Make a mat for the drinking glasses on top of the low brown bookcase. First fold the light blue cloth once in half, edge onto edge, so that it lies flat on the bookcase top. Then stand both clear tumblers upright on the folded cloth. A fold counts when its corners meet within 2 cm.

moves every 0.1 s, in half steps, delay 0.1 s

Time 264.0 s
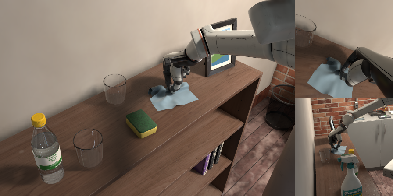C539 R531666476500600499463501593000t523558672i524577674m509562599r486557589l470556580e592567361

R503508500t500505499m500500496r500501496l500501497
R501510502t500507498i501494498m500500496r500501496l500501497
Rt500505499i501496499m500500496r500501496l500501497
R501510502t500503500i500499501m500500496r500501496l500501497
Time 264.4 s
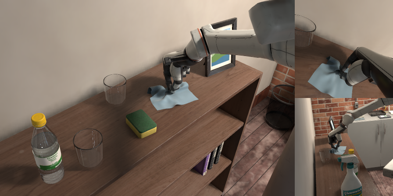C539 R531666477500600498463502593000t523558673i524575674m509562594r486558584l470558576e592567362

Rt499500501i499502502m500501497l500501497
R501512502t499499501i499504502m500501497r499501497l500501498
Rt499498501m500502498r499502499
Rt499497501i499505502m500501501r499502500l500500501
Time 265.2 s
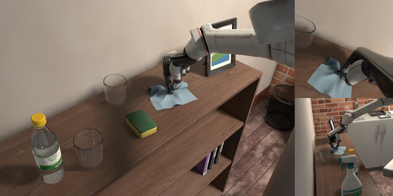C539 R531665477500600498463502593000t522553675i523579676m509563594r486559584l469557576e592568362

R503502497t500498501m500499505r500499504l501499504
R503496497m500500503
R504492499t500497500i499504501m500500503r500500503l500499502
R502486499t500495500i499505500m500500503r500500503l500500502
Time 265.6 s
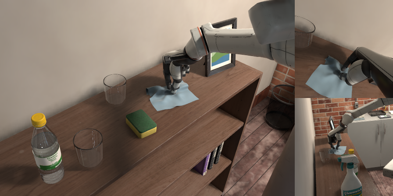C539 R531665477500600498463502593000t522551677i523583678m509562600r486558589l470556581e592567362

R502484499t500492500i499507500m500500503r500500503l500500503
R502486499t500492500m500500503r500500503
R502488499m500500503l501500502
R502490499
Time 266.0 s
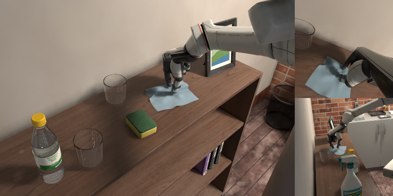C539 R531662477500600498463502593010t522544676i522589678m509562604r486558592l469556583e592567361

hold
hold
Rt500499500i500501500
R503500497502498499500t500493500i500507500
R505500493503494500500t500490500i500511500
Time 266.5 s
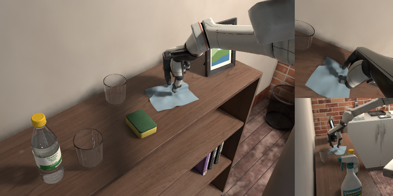C539 R531661477500600498463502593013t521542676i522590678m509562606r486558593l470556584e592567361

R505498493i499509500
R505498493
R505500493
R505500493
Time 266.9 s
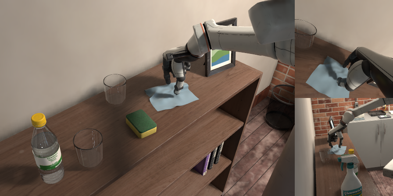C539 R531661476500600499461501592027t521532676i521600678m509562606r486558593l470556584e593567360

R505498493
R505498493
hold
hold
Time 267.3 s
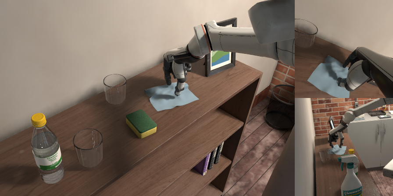C539 R532662475500600500461501592028t521532676i521601678m509562606r486558593l470556584e594567358

hold
R502500499
R502504499
R500506497
R502506499
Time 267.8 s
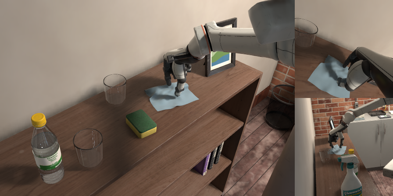C539 R532663475500600499461501592028t521532676i521601678m509562606r486558593l470556584e594567359

R502504499500498500500
R503504497
R503504497
R502504499
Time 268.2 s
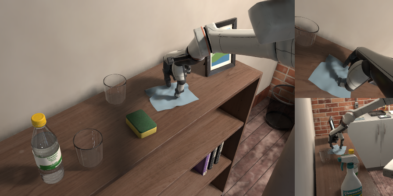C539 R532664475501600499460501592028t521532676i521601678m509562606r486558593l470556584e593567359

R502506499
R502506499
R502506499
R503508497
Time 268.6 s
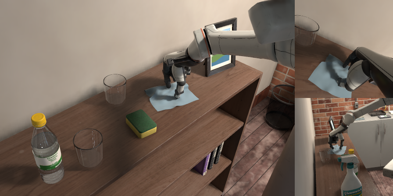C539 R532665475500600500460500592027t521532676i521600678m509562606r486558593l470556584e593567359

R503498497
Ri500502501
hold
hold
hold
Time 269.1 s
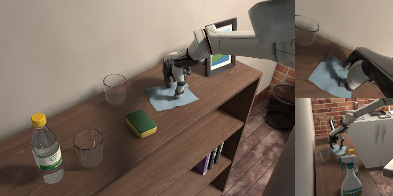C539 R532665475500600499460501592028t521532676i521601678m509562606r486558593l470556584e593567359

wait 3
R502502499
R502504499i500501499
hold
R502506499
Rt500499500i500502500
Rt500505500i500496500m499500499r500500499l500500499
Rt501511499i501490499m500499495r500500496l500500496
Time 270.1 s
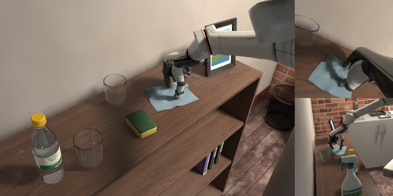C539 R532665475500600500460501592028t521532676i522601677m509562606r486558593l470556584e593567359

Rt502518497i502484497l501500496
Rt501514497m500500495r500500496l501501496
Rt500506499i500495500m500500495r500500496l501501496
Rt499497501i499503502r500500496
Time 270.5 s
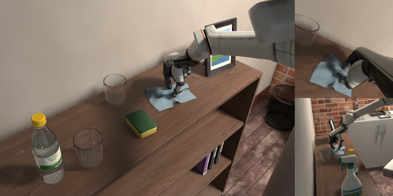C539 R532665475501600499460501592006t523547674i523587675m509561600r486557589l470556580e593567360

Rt499495502i499505502m500500496r500501496l500501497
Ri499505502m500500496r500501496l500501497
Rm500501497l500501498
Rt500498501m500501500r499501500l500500501
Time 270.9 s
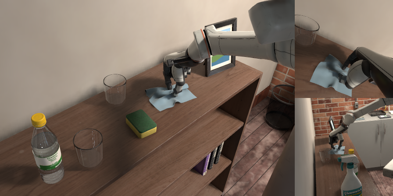C539 R532665475500600499460501592009t522544675i523588676m509561594r486558584l470558576e593567359

Rm500501503r499500503l500499503
Rt500498501i499504501m500500503l501499502
R503506500t500496501i499505501m500499504r500498504l501498503
Rt500495501i499506501m500498506r500499507l501499506
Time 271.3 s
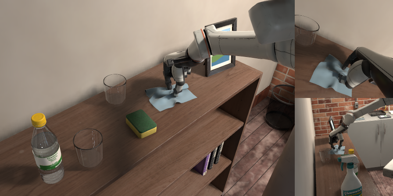C539 R532665475500600499460501592010t522544676i523589677m509562596r486558586l470557578e593567359

Rt500494501m500498506l500499506
R503508497t499494501i499505501m500500503
Rt499494501i498505501m499501503r500500502
Rt499494501i498506502l501500501
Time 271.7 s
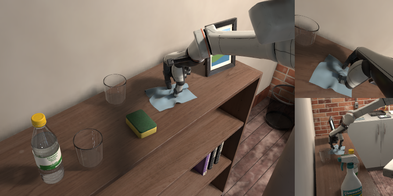C539 R532665475500600500460501592014t522541676i522592677m509560602r486557593l469556584e593567359

R503508500t499493501
Rt500499501i500503501m500502502
Rt501510499i501495499m500501500r500500498l500500499
Rt502518496i502488496m500501497r500500496l501500496
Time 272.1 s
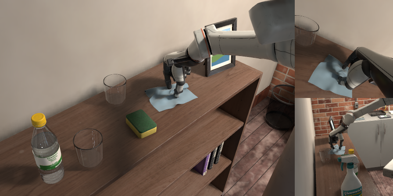C539 R532665475500600500460501592018t521538677i522593678m509561604r486557593l470556585e593567360

R502508499t502520495i502484496m500500495r500500496
Rt501511497i501491498m500500495r500500496l501501496
R501504502t500502500i500499500m500500496r500500496l501501496
Rt500505499i500495499m500500496r500501496
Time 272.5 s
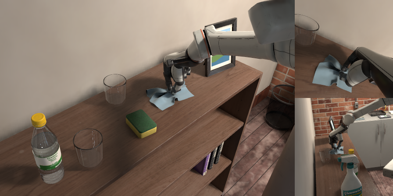C539 R532666475500600499460501592000t523555673i524579674m509562598r486557588l470556579e593567360

R503506500i500496499m500500496r500501496l501501497
Rt500503500i500498500m500500496r500501496l500501497
Rt499500501i499501501m500500496r500501496l500501497
R502508499t499497502i499504502m500500496r500501496l500501497
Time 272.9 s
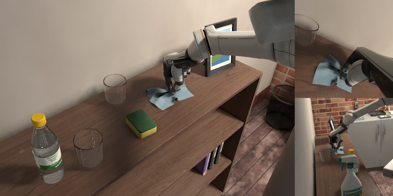C539 R532666475500600499460501592000t523556674i523578675m509562593r486558583l470558575e593567360

Rt499496502i499504502m500501497r499502498l500501498
Rt499498501i499502501m500502498
R503510500i499503501m500501500r499502499
Rt499497501m500500502r500501501l501500501
R503508500t499496502i499505502m500499504r500500503l501499503
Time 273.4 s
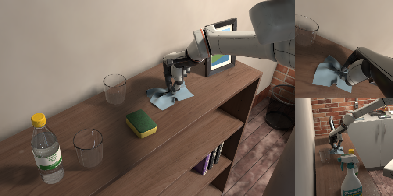C539 R531665475500600499460501592000t523556674i523579676m509563591r486560581l469559573e593567360

Rt499500500i500500501m500499505r500499504l501498504
Rt500507498i501493498m500500503r500499502l500499502
R503510500t501513496i502487496m500501499r500501498l500501499
Rt501511497i502490497m500501496r500501497l500501497
